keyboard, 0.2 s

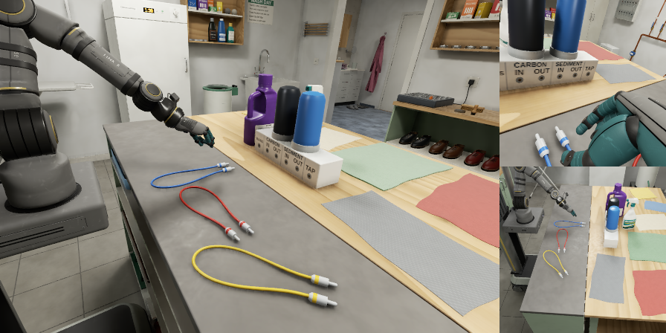R -125 289 769, 24 85 46, 91 -4 -41, 14, tips 13 21 104, 13 58 105, 5 37 63. Base. Camera 1248, 2 42 91, 100 -5 0

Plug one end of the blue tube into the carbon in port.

> f10 w3 i3 e6 l2
